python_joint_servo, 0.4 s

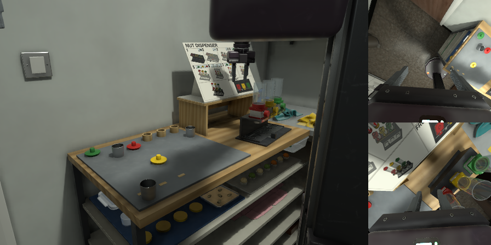R joints 67 123 -91 100 -65 4 138, 179 -644 266, 2 -8 -100, -93 -37 1, 40. L joints 127 34 -119 91 -84 30 141, 520 201 458, 0 0 -100, 0 -100 0, 110. Torso joints 939. Base. Camera 27 487 411, 33 -90 -30, -94 -34 -1
right.servo_j([1.178, 2.139, -1.595, 1.751, -1.128, 0.078, 2.401])
right.gripper.move(0.040)
left.servo_j([2.224, 0.591, -2.074, 1.582, -1.462, 0.526, 2.454])
left.gripper.move(0.110)
torso.move(0.939)
base.move(0.000, 0.000, 0.000)

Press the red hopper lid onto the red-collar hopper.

right.servo_j([1.137, 1.943, -1.621, 1.875, -1.000, -0.063, 2.273])
left.servo_j([2.224, 0.592, -2.074, 1.583, -1.462, 0.526, 2.454])
